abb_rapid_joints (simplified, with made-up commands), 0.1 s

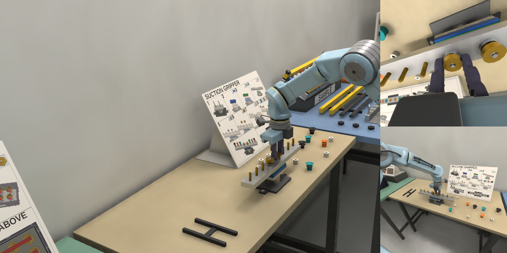R joints -11 40 -26 89 2 66 148, 618 -52 104, 0 0 -100, 13 99 0, 27. Torso joints 498. Base. Camera 28 1241 715, 56 -76 -34, -81 -58 -5
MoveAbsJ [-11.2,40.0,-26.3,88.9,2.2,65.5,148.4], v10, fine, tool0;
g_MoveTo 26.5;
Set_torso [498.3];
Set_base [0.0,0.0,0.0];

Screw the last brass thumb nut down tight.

MoveAbsJ [-13.1,40.2,-29.3,89.7,4.3,65.9,156.0], v150, fine, tool0;
g_MoveTo 0.0;
